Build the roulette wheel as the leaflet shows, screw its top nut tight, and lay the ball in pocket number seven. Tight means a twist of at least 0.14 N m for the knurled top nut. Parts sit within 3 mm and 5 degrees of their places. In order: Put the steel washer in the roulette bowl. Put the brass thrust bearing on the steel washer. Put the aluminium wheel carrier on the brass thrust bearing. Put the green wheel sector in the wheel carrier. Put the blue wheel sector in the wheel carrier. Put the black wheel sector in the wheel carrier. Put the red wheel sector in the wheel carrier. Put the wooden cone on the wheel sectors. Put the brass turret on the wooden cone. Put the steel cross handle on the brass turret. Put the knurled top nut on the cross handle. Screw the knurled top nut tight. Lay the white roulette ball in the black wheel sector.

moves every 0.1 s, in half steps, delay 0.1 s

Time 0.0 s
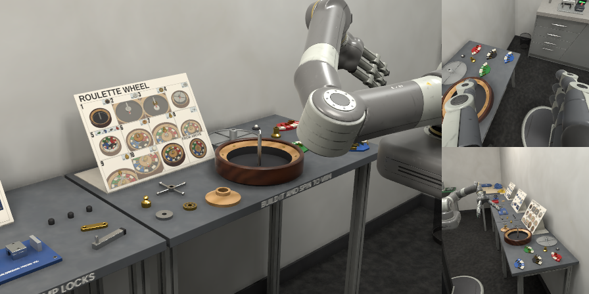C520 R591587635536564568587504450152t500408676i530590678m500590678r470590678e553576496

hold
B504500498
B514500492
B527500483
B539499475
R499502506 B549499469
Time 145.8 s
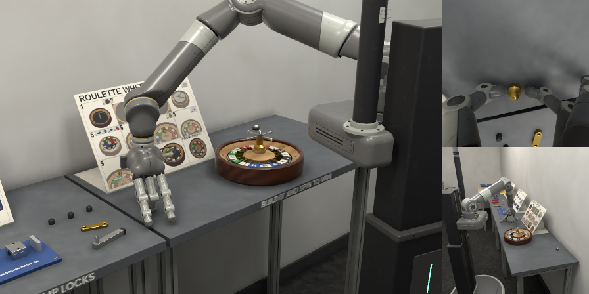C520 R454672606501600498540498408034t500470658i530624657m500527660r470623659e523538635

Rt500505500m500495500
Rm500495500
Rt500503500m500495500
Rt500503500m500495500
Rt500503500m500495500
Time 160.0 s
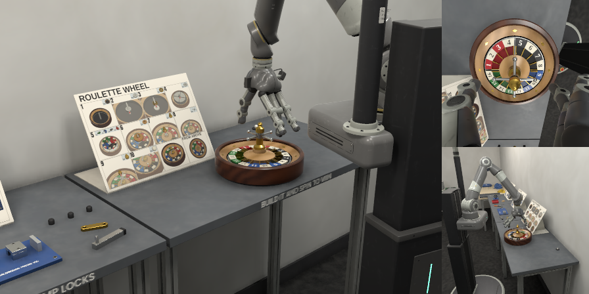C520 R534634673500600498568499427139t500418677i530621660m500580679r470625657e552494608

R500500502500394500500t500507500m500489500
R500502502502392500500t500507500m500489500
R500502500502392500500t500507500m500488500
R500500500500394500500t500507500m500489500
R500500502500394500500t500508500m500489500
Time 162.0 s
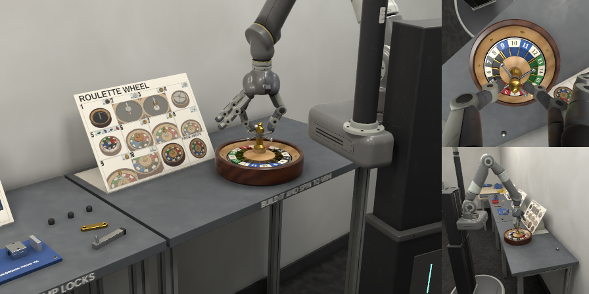C520 R534635673499600501402499482036t500465676i530621661m500524677r470625657e579487634

R502500500500394500500t500511497i500501499m500488496r500497503
R502502500500392500500t500515495i500496503m500479492r500495504e515502518
R502502500500392500500t500500501i500503497m500506502r500505496
R502502502500394498500t500496503i500504497m500510503
R504502501500394498500t500495503m500511503
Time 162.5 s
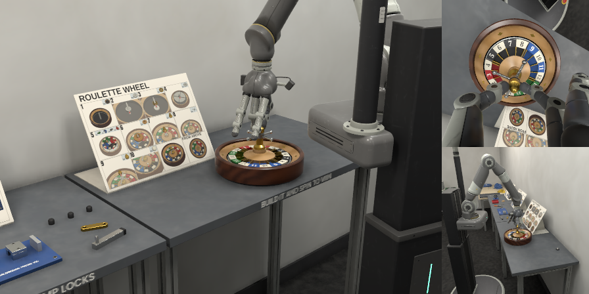C520 R534636673499600500466500406021t500475674i530615665m500519676r470619662e584487640

R502502500500392500500t500498501i500506495m500505501
R500502500500392500500i500505496m500500499r500501499
R500502500500396500500i500505496m500498500
R500500500500416500500
R500500500500440500500i500502498m500499500e526510526
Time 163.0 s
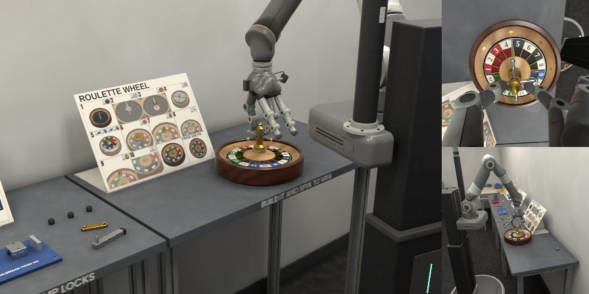C520 R535636673500600500563500423033t500471676i530623659m500527678r470624657e590489647

R500500500500468500500i500502498
hold
Ri500503497
hold
Rt500504500i500502498m500496500
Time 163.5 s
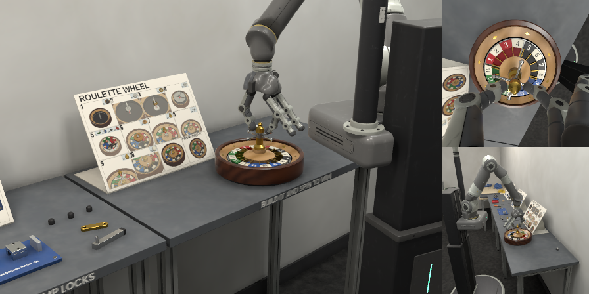C520 R534636673500600500583500444032t500471676i530622659m500526678r470624657e593491650

Rt500505500m500495500e507502505
Rt500505500
R502500500500502500500t500505500m500495500
Rt500499500m500495500
Rt500504499m500495499
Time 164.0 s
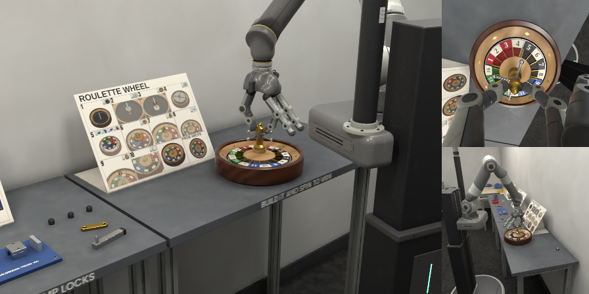C520 R535636674500600500582500443024t500475676i530622660m500522678r470624657e594491651

R500500500500502500500t500513495i500499500m500484493r500495504
Rt500521492i500496503m500473487r500493506
R500500500500504500500t500523491i500493505m500469485r500492506
R500500500500522500500i500495504r500492506
R500500498500544500500t500522491i500497502r500492506
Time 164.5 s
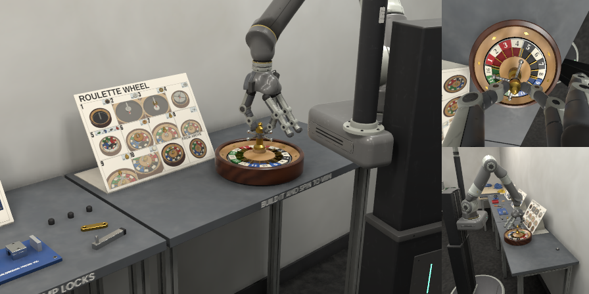C520 R535636674500600500581500441019t500477676i530613667m500519677r470618662e594491651

R500500498500574500500i500499501m500469485r500492505
R500498498500598500500i500498501r500492505
R500498498500608500500i500497502r500492505
R500500500500610500500r500492505
R500498500500610500500i500497502r500492505
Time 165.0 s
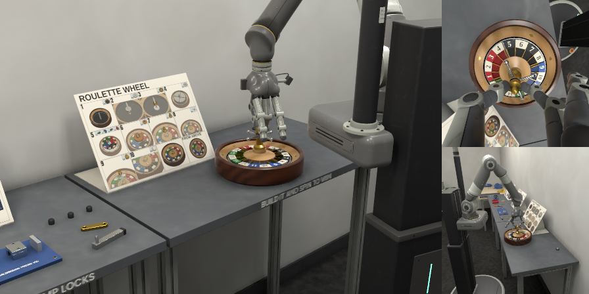C520 R534636673500600500519500402019t500477675i530608670m500519677r470606671e589489646

R500498500502608500500
R500500500502608500500
R500498500500610500500
R500498500500610500500
R500498500500608500500
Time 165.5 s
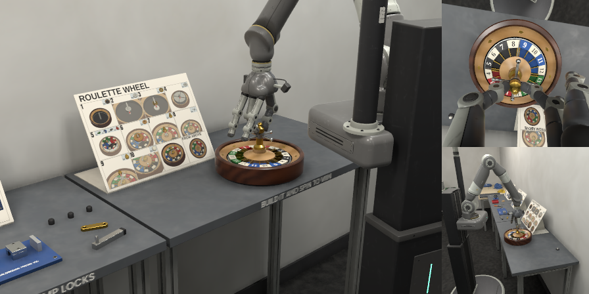C520 R534636673500600500424500435019t500477675i530606672m500519677r470598675e583488640

R500498500500608500500
R500498502500610500500
R500498502502610500500
R500498502502608500500
R500498502500608500500
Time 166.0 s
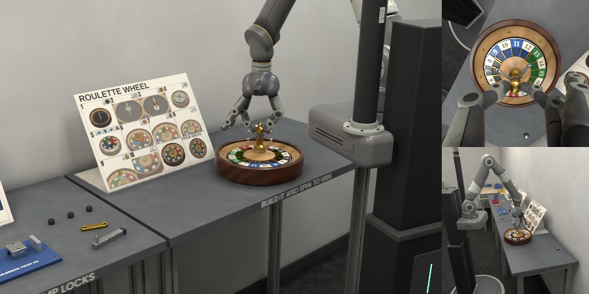C520 R534637673500600500406500534018t500477675i530606672m500519677r470598675e578487635

R502498502500610500500
R502498502500610500500
R502498500500608500500
R502498500500608500500
R502498500500608500500
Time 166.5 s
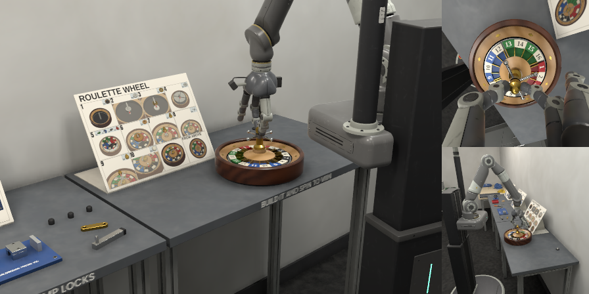C520 R534637674500600500483500599019t500477675i530606672m500519677r470598675e572487630

R502498500500610500500
R502498500500610500500
R502498500500608500500
R502498500500608500500
R502498498500608500500
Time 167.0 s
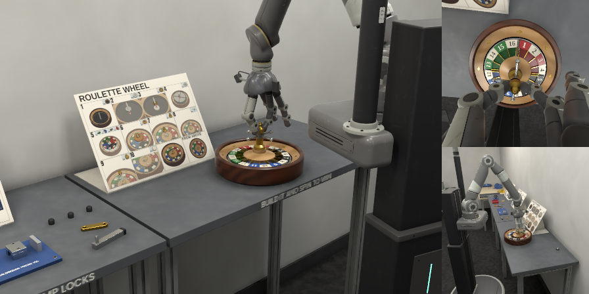C520 R534637674500600500577500563018t500477675i530606672m500519677r470598675e566488624

R502498498500610500500
R502498498500608500500
R502498498500608500500
R502498498500608500500e466514465
R502498498500610500500
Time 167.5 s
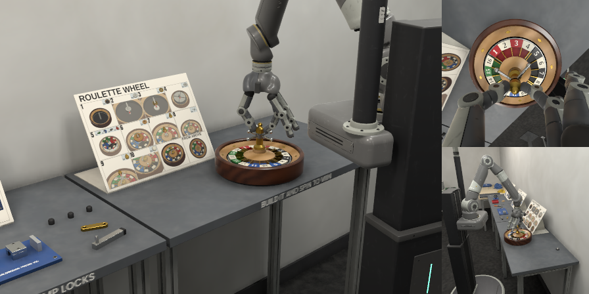C520 R534637674500600500593500464018t500477675i530606672m500519677r470598675e559490617

R500498498502610500500
R500498498500604500500
R502500498500584500500e453530455
R500500498500562500500e445538446
R500498498502532500500
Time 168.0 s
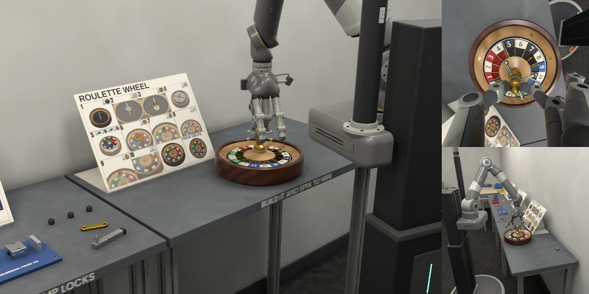C520 R534637673500600500522500403018t500477675i530606672m500519677r470598675e548496606

hold
hold
Rt500516494m500476490e493506493
R500498498500498500500t500506498m500492497
Rt500499500m500501500e490510489
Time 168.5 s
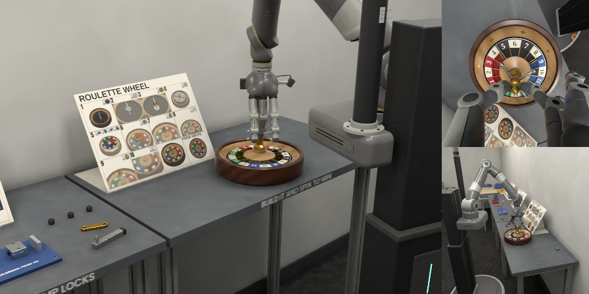C520 R534637673500600500508500400019t500477675i530606672m500519677r470598675e543500601

R500498500500498500500t500498500m500502500e488512488
Rt500497500m500503500e488512490
R500500500500494500500t500497500m500503500e488510490
R502500500500478500500t500497500m500503500e495506495
R502500500500456500500t500499500i500503498m500503500r500505497
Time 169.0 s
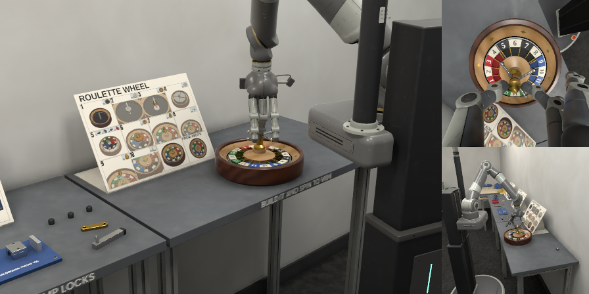C520 R534636673500600500511500401026t500473676i530606672m500523678r470598675e540503598

R502500500500426500500t500499500i500510493r500515491
R504500501500404500500i500514489m500502500r500516490e543462542
R502500502500394500500i500514489r500515490
R500500502500394500500i500510492r500512490
R498498500500394500500i500506495r500510492
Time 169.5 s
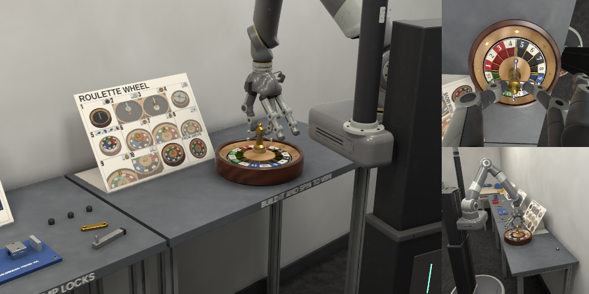C520 R535637673500600500575500433031t500472676i530618662m500526678r470614666e548496606

R500498500500394500500
R500500502500394500500
R500500502500394500500i500503498r500501499
R500498500500394500500
R500500500500394500500i500502498
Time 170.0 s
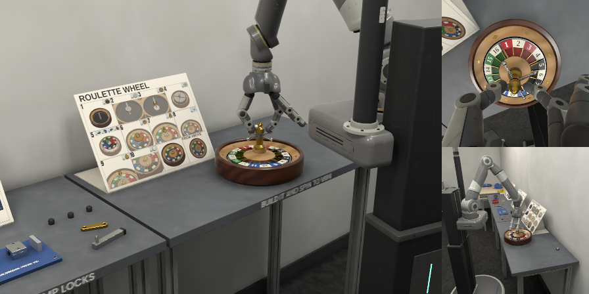C520 R534637674500600500595500530031t500472676i530623659m500526678r470624657e558491616

R500500500500394500500
R500500502500394500500r500502498
R500498500500394500500
R500498500500394500500
R500500500498394500500
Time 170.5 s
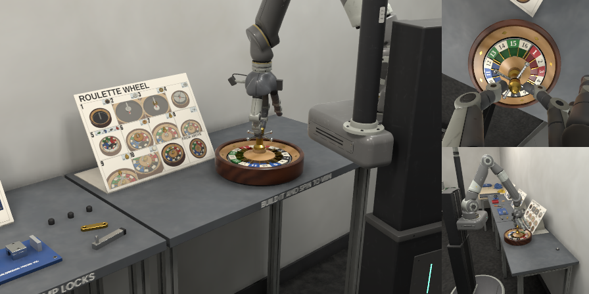C520 R534637674500600501523499597031t500472676i530625657m500526678r470623659e566488623

R500500500500394498500
R500500500500394498500r500503497
R500500498500394500500
R500500500500394500500
R500500500500394500500
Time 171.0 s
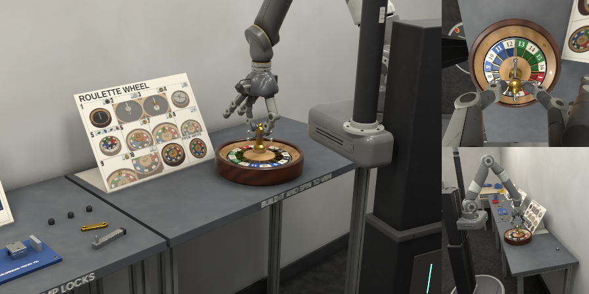C520 R534637674500600500428500570031t500472676i530625657m500526678r470623659e572487629

R500500500500396500500
R500500500500396498500
R500500500500394498500
R500500500498392500500
R502500500498394500500
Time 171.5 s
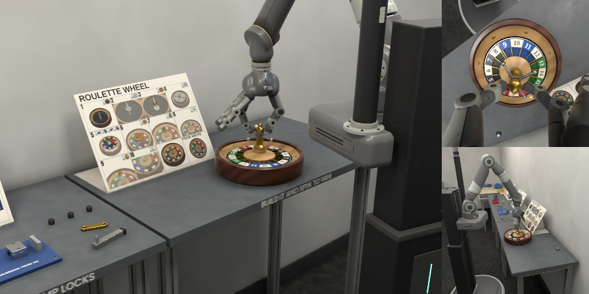C520 R534637673500600501403500475031t500472676i530625657m500526678r470622659e577487635

R502500500500394500500
R502500498500394500500e514502512
R502500498500394500500
R500500500500394500500
R502500502500394500500
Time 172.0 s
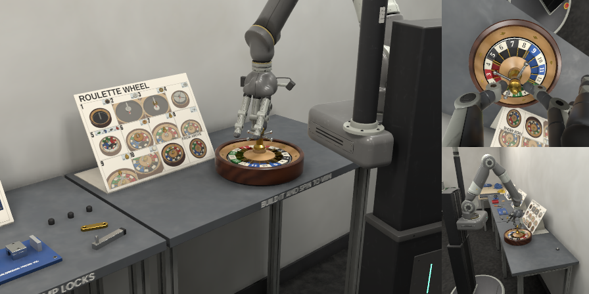C520 R534637673500600500472500404031t500472676i530625657m500526678r470622659e583488640

R502500502500394500500
R500500500500398500500
R500500500500416500500
R500500500500442500500e519508521
R500500500500470500500
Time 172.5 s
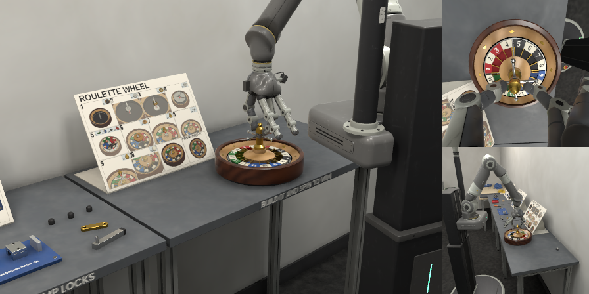C520 R535637673500600500563500422031t500472676i530625657m500526678r470622659e588489646

hold
hold
R500500498500500500500
hold
Rt500506500m500496500r500502498
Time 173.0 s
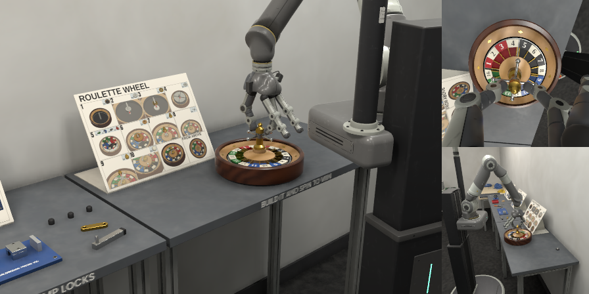C520 R535637673500600500573500432031t500472676i530625657m500526678r470622659e590490647

R500500500500502500500e507502507
Rm500496500e510504511
R502500502500502500500t500500499m500496500
R502500500t500499499m500496500e505502505
R502500498500502500500m500496500e505502505
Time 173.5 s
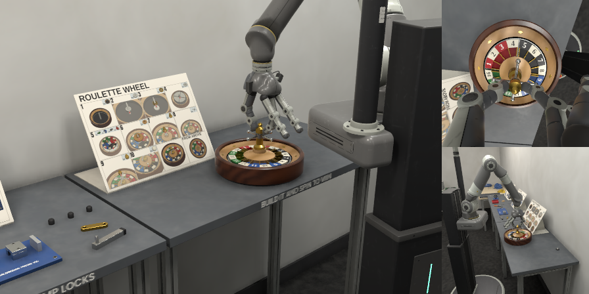C520 R534637673500600500572500431024t500475676i530625657m500521678r470621660e591490649

R500500500t500506498i500499501m500495498
R500500500500502500500t500515495i500494505m500484493r500499500
R500500500500512500500t500523492i500493506m500473487r500496503
R500498500500532500500t500523491i500492506m500470486r500493505
R500498500500558500500i500492506r500495504
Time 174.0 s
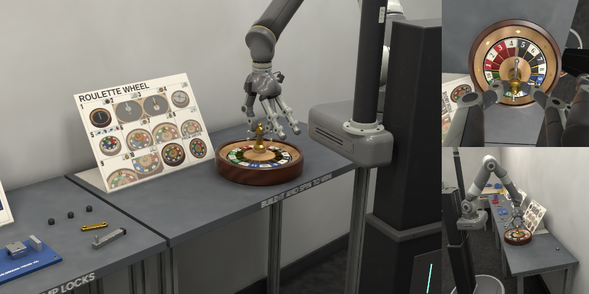C520 R534637673500600500566500425019t500477675i530619662m500519677r470615665e592491649

R500498498500586500500i500492506r500497502
R500496498500604500500i500492505r500499501
R500498500502608500500i500492505
R500498500502608500500i500492505r500497502
R500496500500610502500i500492505r500498501
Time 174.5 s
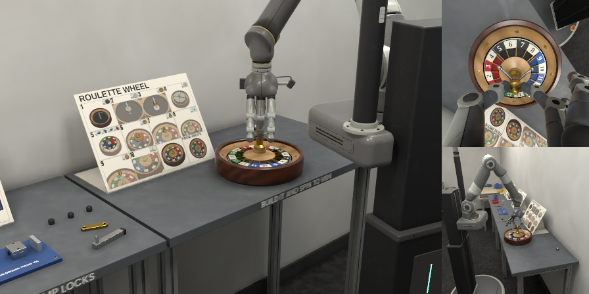C520 R534637673500600500484500401018t500477675i530607670m500519677r470609669e587489645

R500496500500610502500i500492505
R500496500500608500500i500494503r500498501
R498498500500608500500m500470486r500496502
R500496502500608500500
R500496502500608500500i500498501r500496502
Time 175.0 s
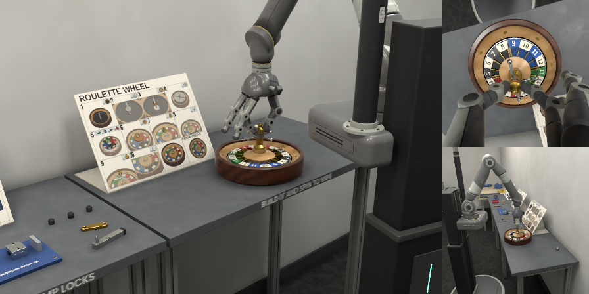C520 R534637673500600500406499465018t500478675i530597675m500519677r470604672e581488639

R500498502502608498500i500497501r500496502
R500496502500608498500
R500496502500608500500r500496502
R502496502500608500500
R502496502500608500500
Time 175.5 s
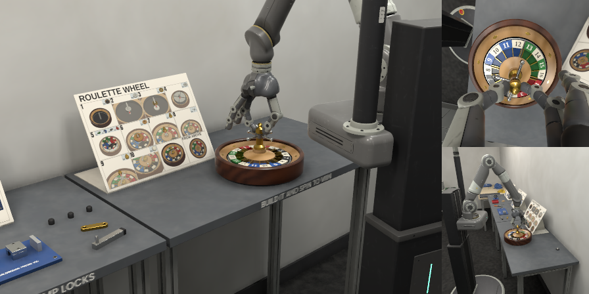C520 R534637674500600500423500564018t500478675i530594676m500519677r470599675e576487634

R502496502500608500500r500497501
R502496502500608500500
R502498500500608498500e473502472
R502496500500608498500r500498500
R504496499500608500500
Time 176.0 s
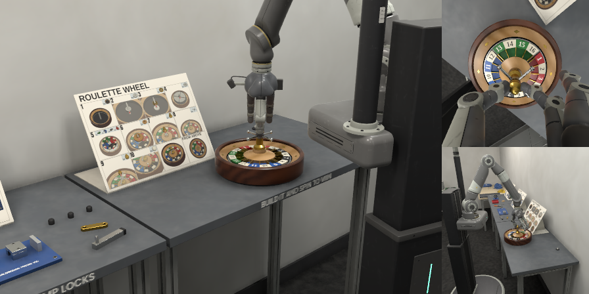C520 R534637674500600500517500599018t500478675i530594676m500519677r470596676e570488628

R504498499500608500500
R502496500500608500500
R502496498500608500500
R502498498500608502500
R502496498500608502500
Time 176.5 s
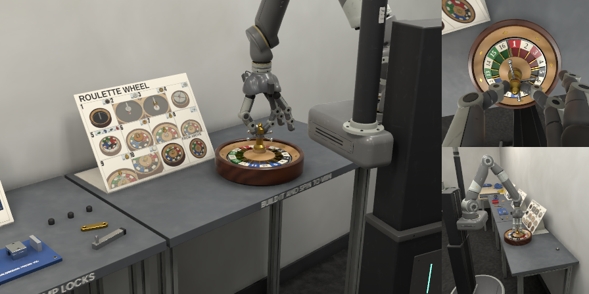C520 R534637674500600500594500535018t500478675i530594676m500519677r470594676e563489621

R502496498498608500500
R502498498498608500500
R502496498500604500500
R500496498500600500500
R500498498500598500500e459522458
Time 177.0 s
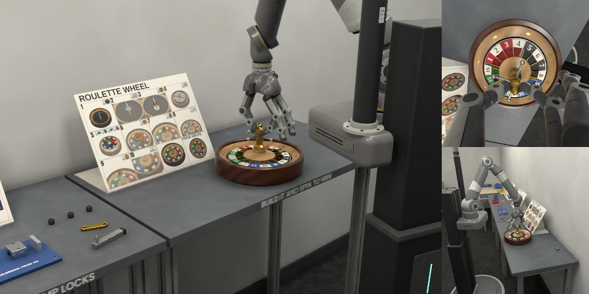C520 R535637674500600500578500438018t500477675i530594676m500519677r470594676e555492614

R500496498502600500500
R500496498502598500500e456530452
R500498498500580500500e452536453
R500496498500554500500e456538454
R500496498502526502500
